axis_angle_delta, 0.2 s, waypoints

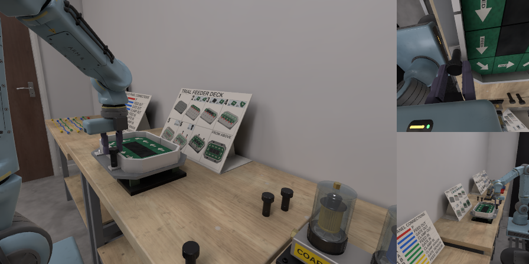R 316 186 119, 0 0 -100, 100 7 0, 26. Base. Camera 124 -380 315, 64 73 -26, 75 -66 2

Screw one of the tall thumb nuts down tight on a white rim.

position: -0.1 -0.5 -0.1; rotation: 0.00 0.02 -1.00 21.5; gripper: 0.0
base: 0.0 0.0 0.0
